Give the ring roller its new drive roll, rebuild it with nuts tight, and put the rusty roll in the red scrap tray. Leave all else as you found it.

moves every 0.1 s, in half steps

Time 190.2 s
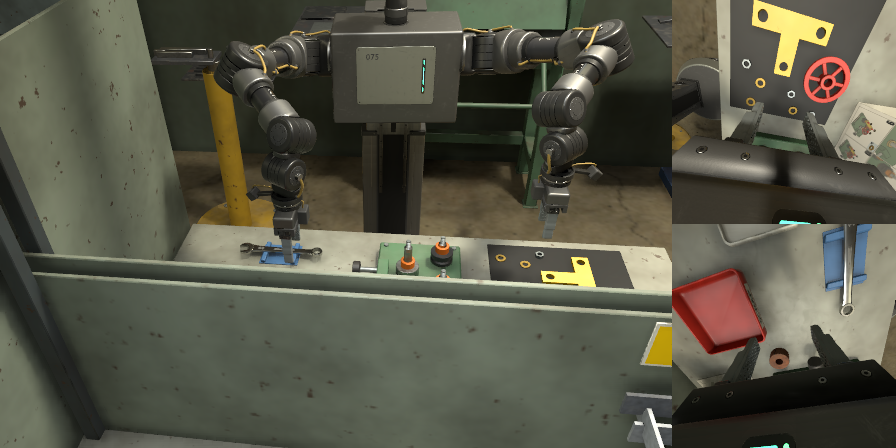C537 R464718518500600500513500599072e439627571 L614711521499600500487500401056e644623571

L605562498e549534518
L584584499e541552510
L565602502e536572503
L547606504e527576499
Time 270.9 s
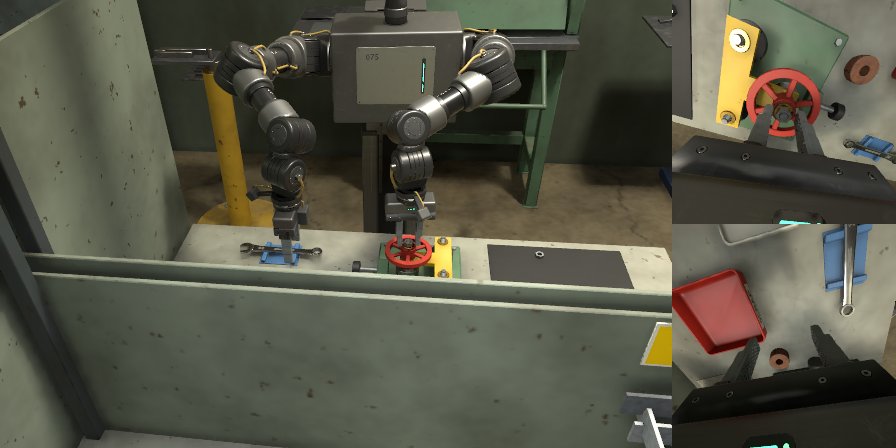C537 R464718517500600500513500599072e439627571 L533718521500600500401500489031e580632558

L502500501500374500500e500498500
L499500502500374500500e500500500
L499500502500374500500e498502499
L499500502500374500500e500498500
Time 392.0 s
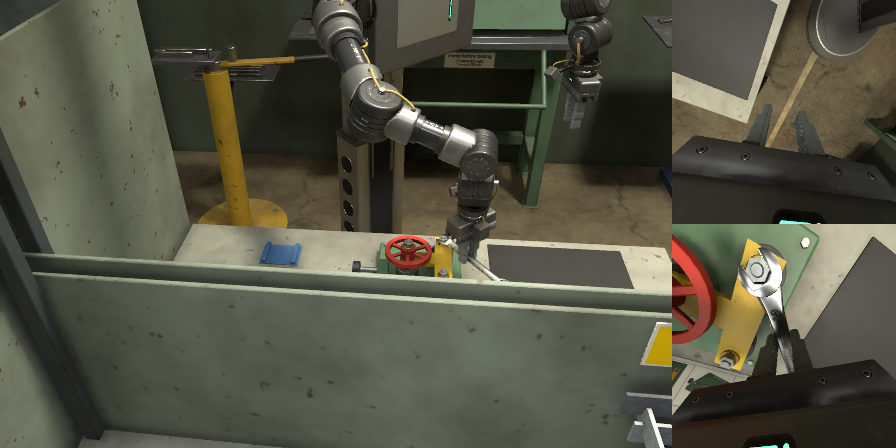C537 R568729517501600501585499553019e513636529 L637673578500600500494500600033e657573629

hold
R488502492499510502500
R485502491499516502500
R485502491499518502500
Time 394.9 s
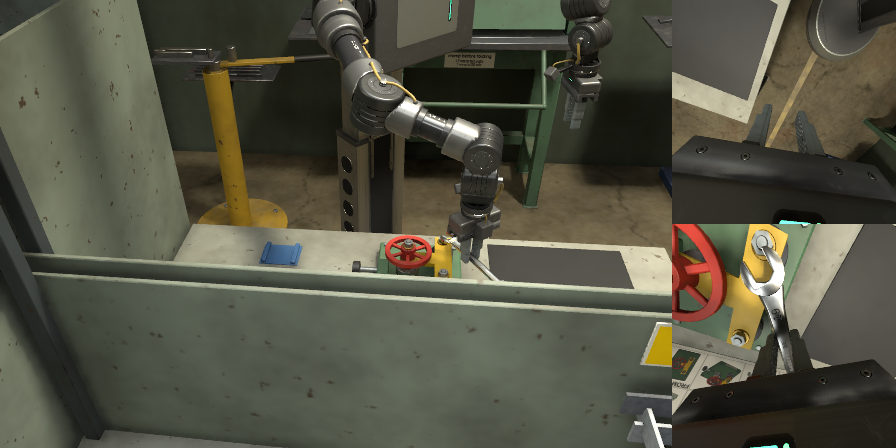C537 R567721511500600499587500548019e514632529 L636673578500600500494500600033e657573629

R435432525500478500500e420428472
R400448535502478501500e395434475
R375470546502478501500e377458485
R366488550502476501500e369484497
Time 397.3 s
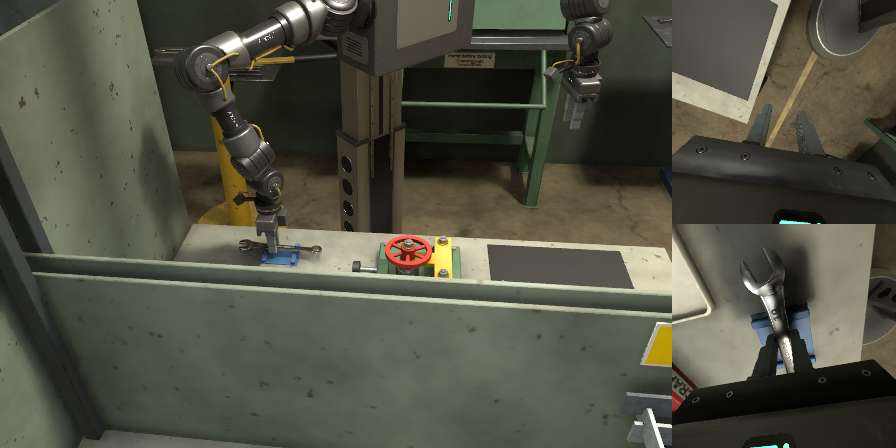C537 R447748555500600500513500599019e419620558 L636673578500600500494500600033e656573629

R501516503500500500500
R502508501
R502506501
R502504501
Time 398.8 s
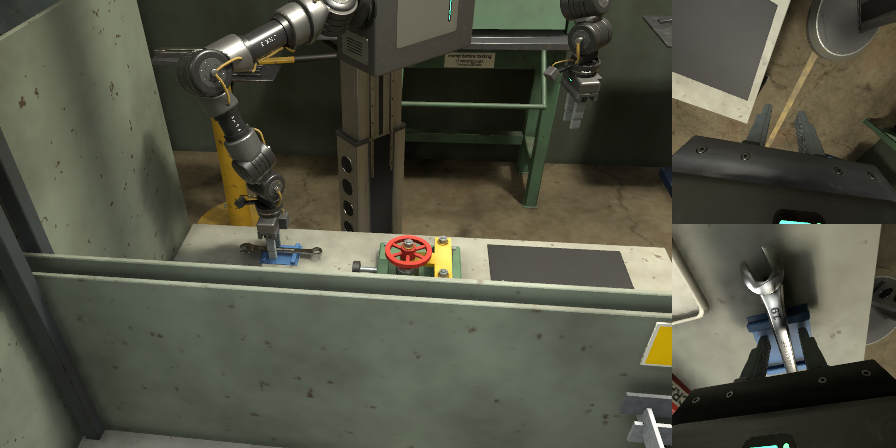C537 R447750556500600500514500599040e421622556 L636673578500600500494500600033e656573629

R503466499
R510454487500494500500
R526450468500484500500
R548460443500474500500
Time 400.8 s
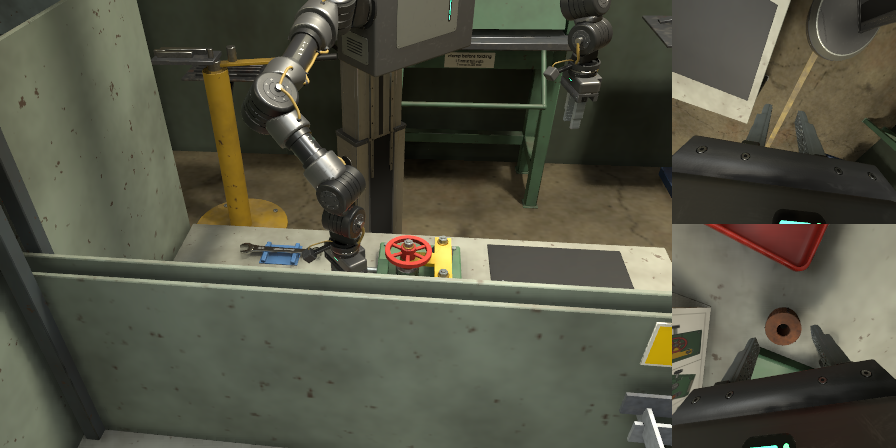C537 R495740503500600500446500584072e459630531 L636673578500600500494500600033e656573629

hold
R498516499
R497532497
R498536499
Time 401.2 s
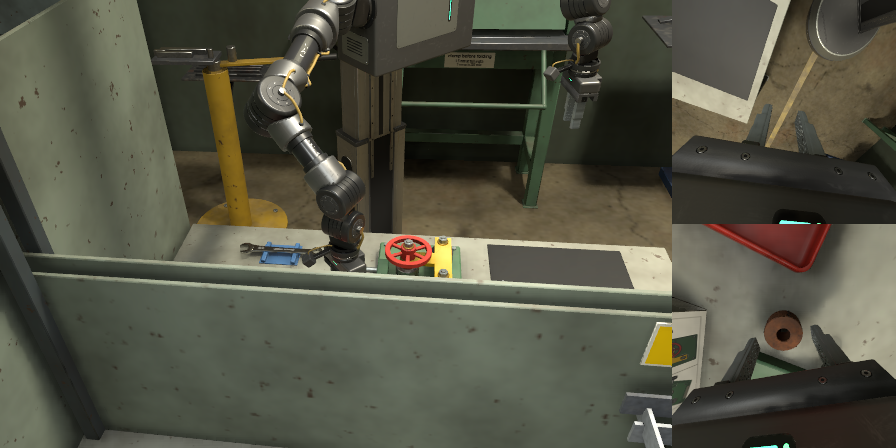C537 R495744502500600500446500584072e460632532 L636673578500600500494500600033e656573629

R503526499e517510497
R502512501
hold
hold
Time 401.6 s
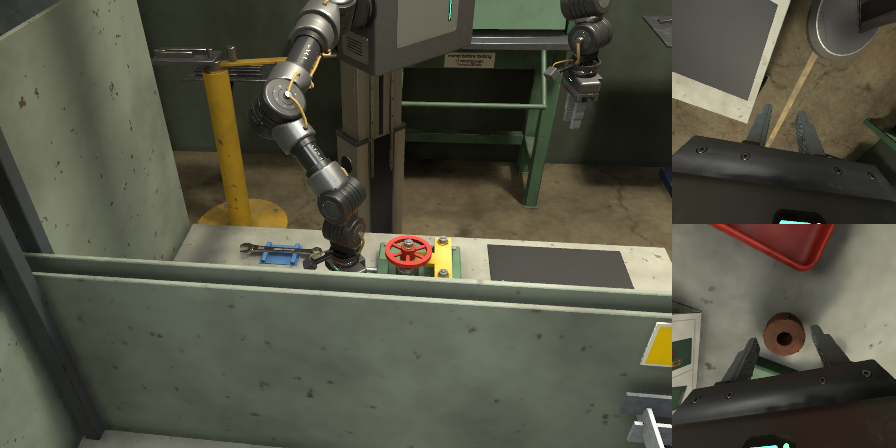C537 R495746502500600500446500584072e462633531 L636673578500600500494500600033e657572629

R500500500500500500460
R500500500500500500460
R500500500500500500460
R500500500500500500460
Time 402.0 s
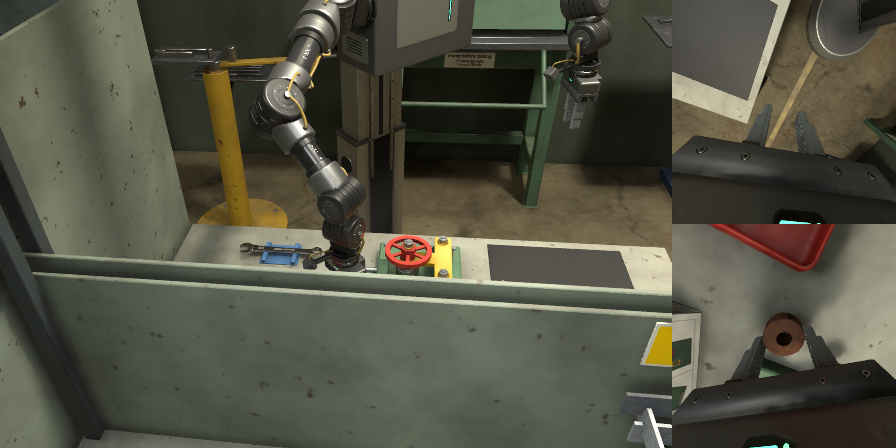C537 R495746502500600500446500584055e462633531 L636673578500600500494500600033e656572629

R500500500500500500490
R500500500500500500490
R500500500500500500490
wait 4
R500494500
R500488500
R500474500
R496456498
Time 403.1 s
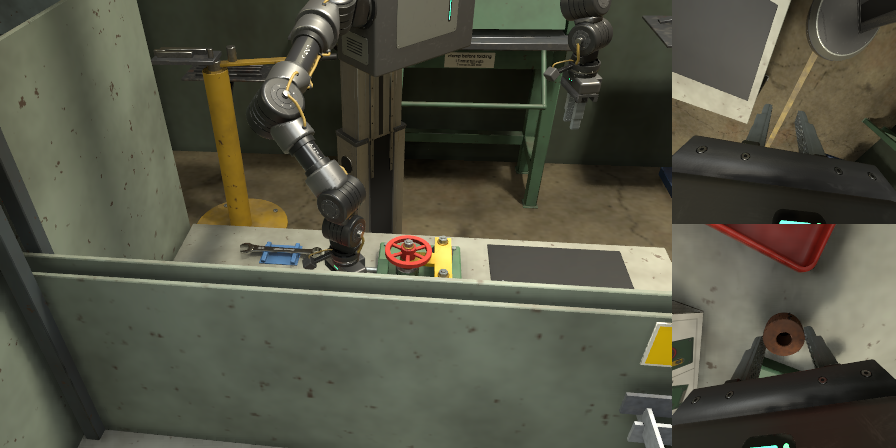C537 R495745502500600500446500584055e461632531 L636673578500600500494500600033e656573629

R482438492
R459426483
R425442467
R399468456
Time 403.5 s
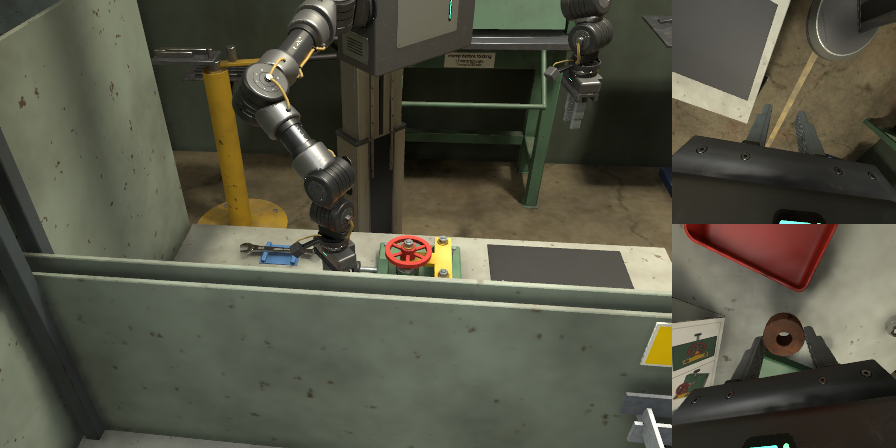C537 R487732498500600500446500584055e453625533 L636673578500600500494500600033e656572629

R381486447
R379490446
R396492454
R414492462497500501500
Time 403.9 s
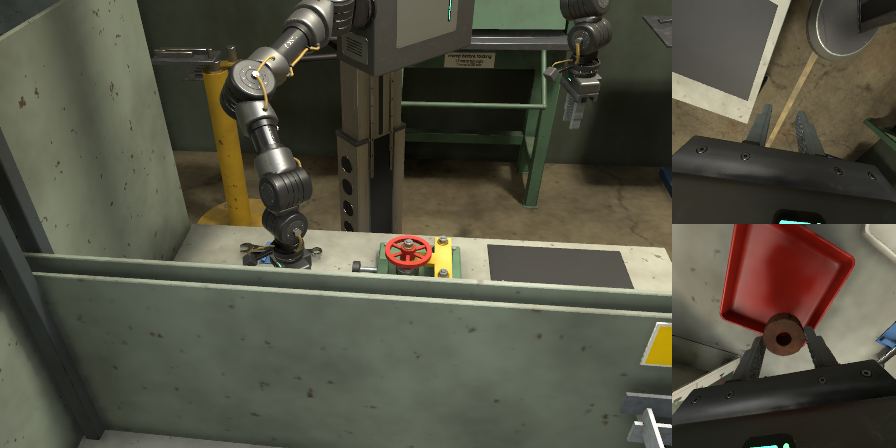C537 R464731488501600501446500584055e448624535 L636673578500600500494500600033e657572629

R442496473
R462498482
R485498491
R495496497
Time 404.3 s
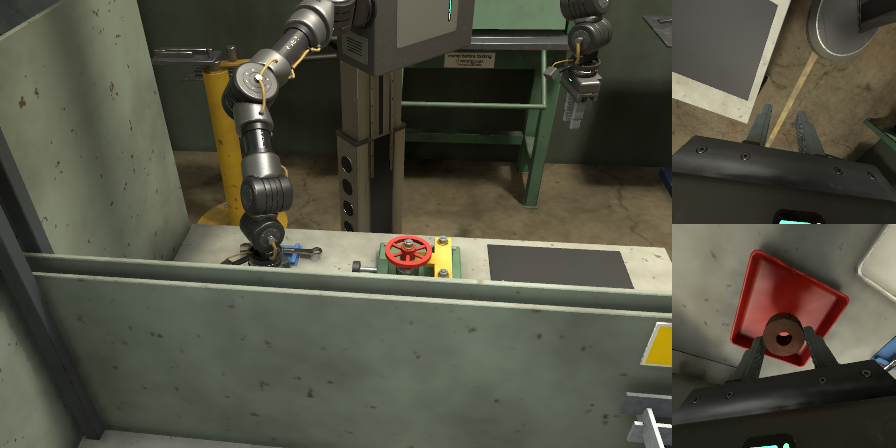C537 R455731484500600500446500584055e449626535 L636673578500600500494500600033e657572629

hold
L501500503
hold
hold
hold
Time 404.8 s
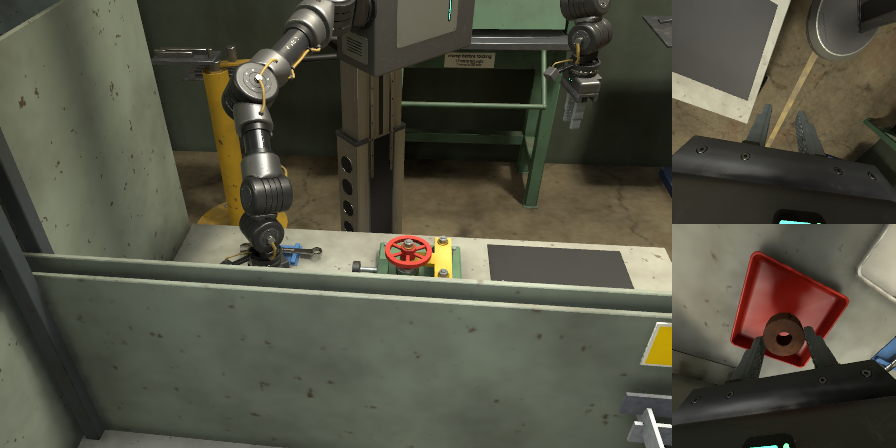C537 R454731484500600500446500584055e449626535 L636673578500600500494500600033e657573629

R500522500
R500548500
R498560504
R498554504
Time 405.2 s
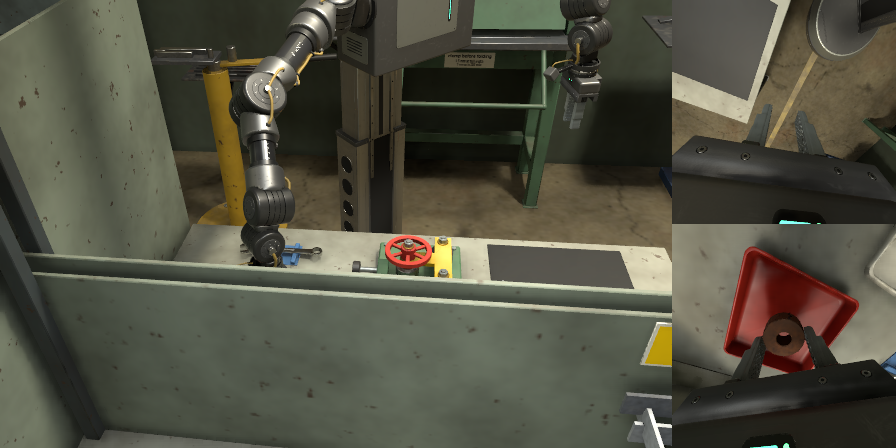C537 R454739483500600500446500584055e453632534 L636673578500600500494500600033e657573629

R498538504
R502518501
R500504500
R500502500
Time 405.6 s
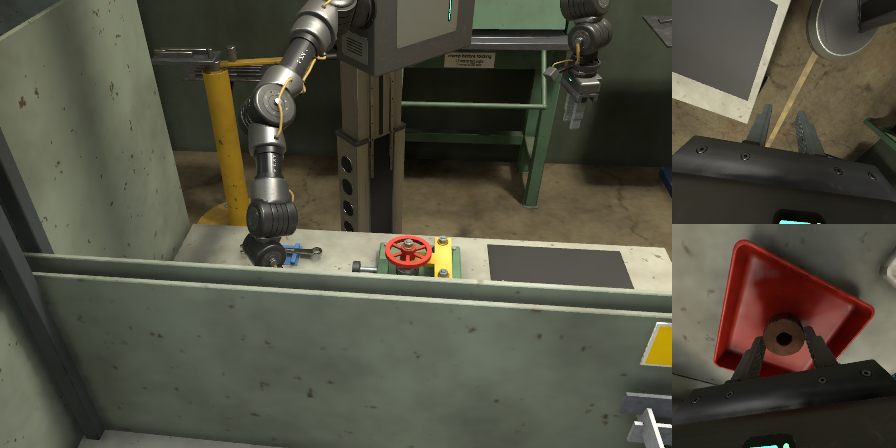C537 R454745484500600500446500584055e456637534 L636673578500600500494500600033e657573629

hold
hold
hold
R497504501500500500519
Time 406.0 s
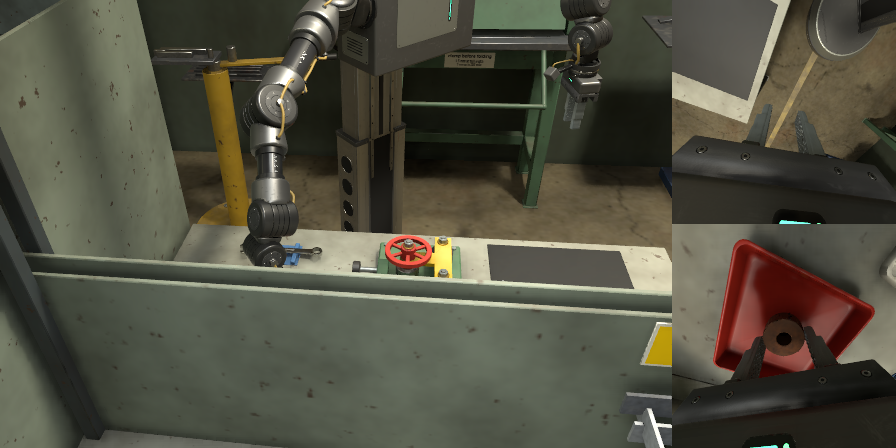C537 R454745484500600500446500584055e457637534 L636673578500600500494500600033e657573629

hold
hold
hold
hold
R502494501
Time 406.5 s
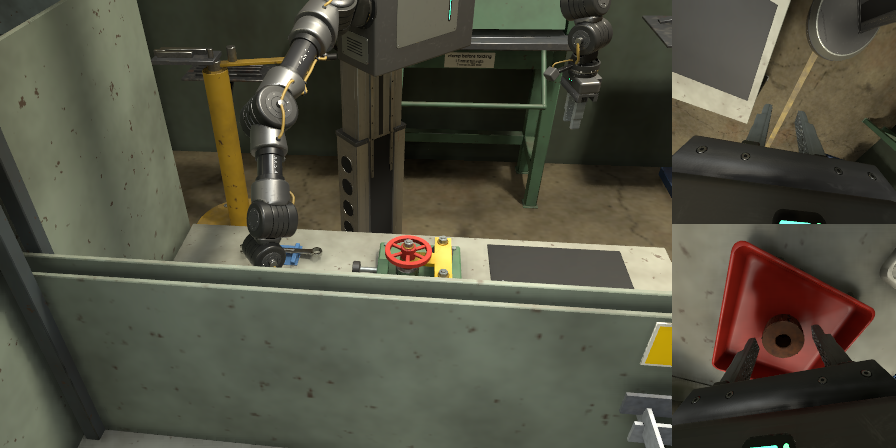C537 R454746484500600500446500584074e457638534 L636673578500600500494500600033e657573629

R502488501
R499478502e486474498
R498468504
R498448504
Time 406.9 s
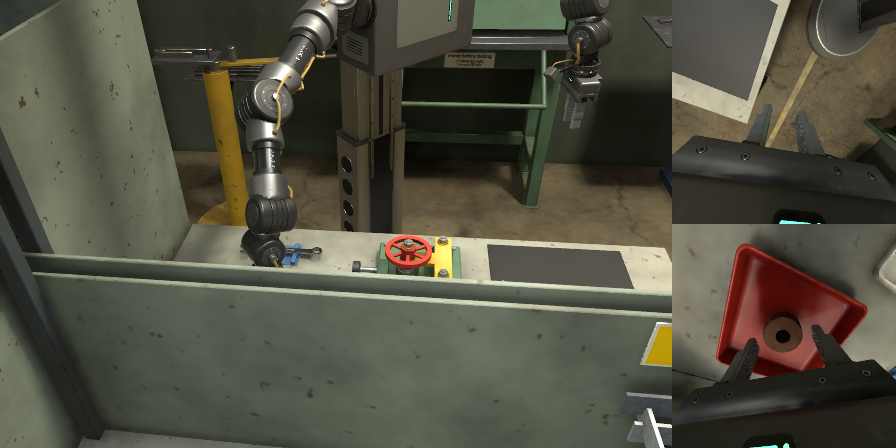C537 R454742484500600500446500584074e454633534 L636673578500600500494500600033e657573629

R501428503
R503410499
R503398497
R502402496
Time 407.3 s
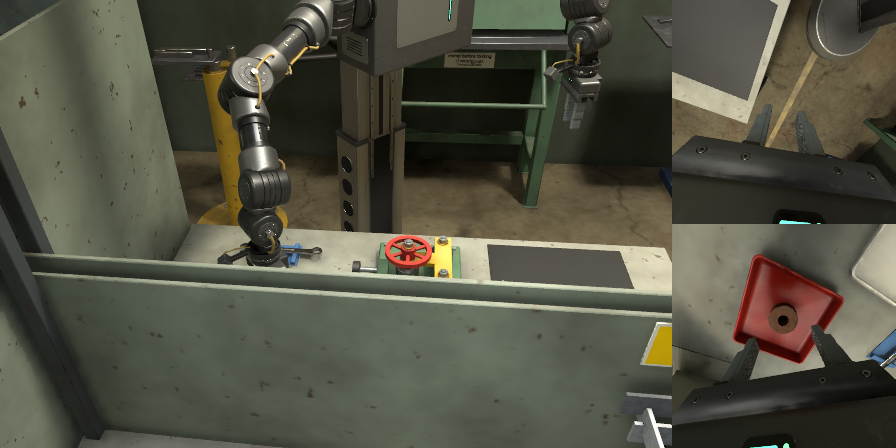C537 R454725484500600499446501584074e446622536 L636673578500600500494500600033e656573629

R501416498
R500440500
R498460499
R498478499
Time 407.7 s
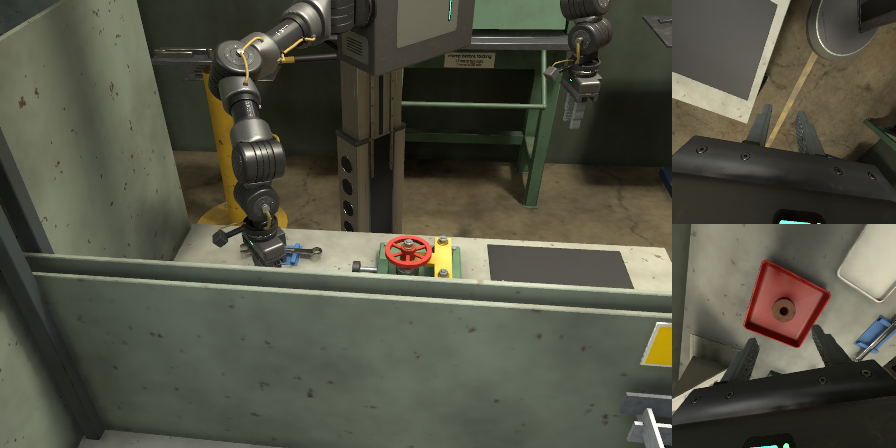C537 R454711484500600500446500584074e442615538 L636673578500600500494500600033e656573629

hold
hold
hold
hold
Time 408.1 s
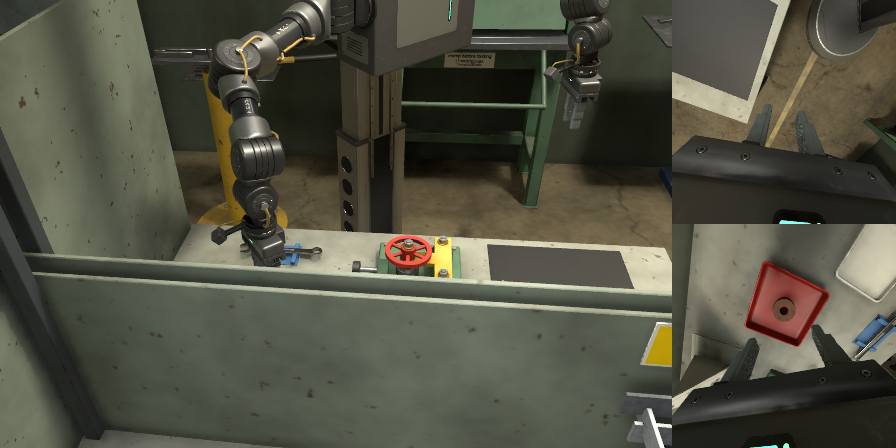C537 R454710483500600500446500584074e442615538 L636673578500600500494500600033e657573629

hold
hold
hold
hold
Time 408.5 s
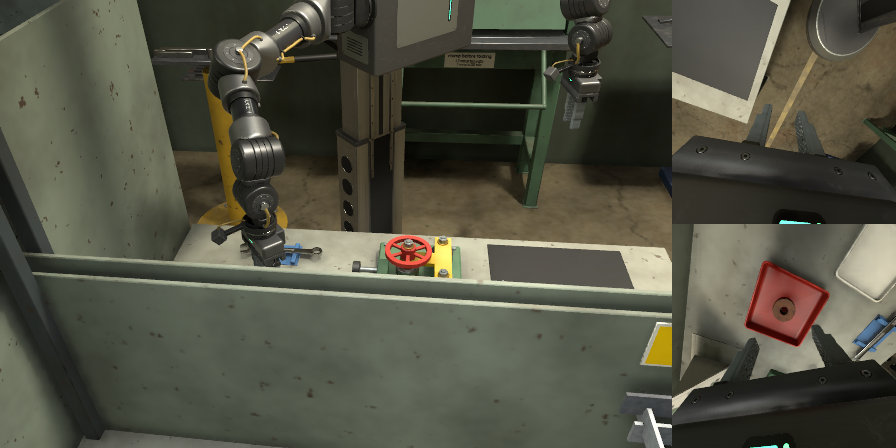C537 R454710483500600500446500584074e442615538 L636673578500600500494500600033e657573629

done
